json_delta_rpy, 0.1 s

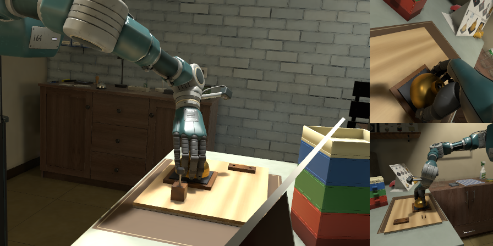R 560 -64 45, 0 0 -100, 37 -93 0, 81, tips 17 -1 124, 22 95 126, 4 95 125, -12 90 122, -28 92 108. Base. Camera 715 -890 321, -21 96 -20, 97 23 8

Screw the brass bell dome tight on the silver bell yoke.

{"arm": {"position": {"x": -0.4, "y": -0.1, "z": -0.1}, "rotation": {"roll": 0.0, "pitch": 0.0, "yaw": 11.9}, "grip": 0.96, "thumb": {"thumb_x": -0.1, "thumb_y": -2.6, "thumb_z": 0.0}, "index": {"index_x": 0.0, "index_y": 1.9, "index_z": 0.0}, "middle": {"middle_x": 0.0, "middle_y": 2.0, "middle_z": 0.0}, "ring": {"ring_x": 0.0, "ring_y": 4.0, "ring_z": 0.0}, "little": {"little_x": 0.0, "little_y": 3.5, "little_z": -1.8}}}
